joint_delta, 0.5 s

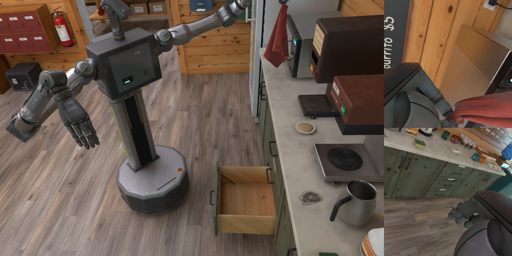R joints 46 71 117 74 -107 38, 568 -450 1247, 0 0 -100, 100 0 0, 114, tips 18 -13 147, 25 124 148, 5 125 149, -15 125 145, -33 123 122. L joints 56 87 60 20 -101 -16, 443 946 1392, -41 46 -79, -74 -67 0, 0, tips 16 -45 149, 20 -61 149, 7 -53 75, -12 -51 66, -26 -50 61. Torso joints 755. Camera 1554 -623 1947, -64 44 -63, 63 77 -10

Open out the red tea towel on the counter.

L497501503503499502500t503484495i503515494m500501500r500500500l501501501
